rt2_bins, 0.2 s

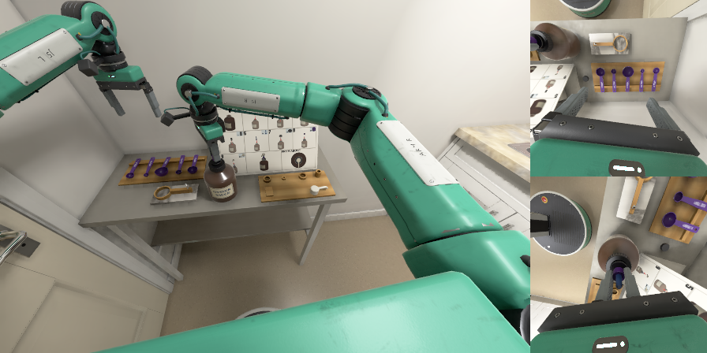R 602 66 187, 0 0 -100, 92 39 0, 21. L 720 278 293, 0 0 -100, 26 97 0, 110. Camera 136 -13 548, 68 -12 -72, -18 -98 0

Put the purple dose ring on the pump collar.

0 128 128 126 128 128 128 215 128 128 128 128 128 128 0
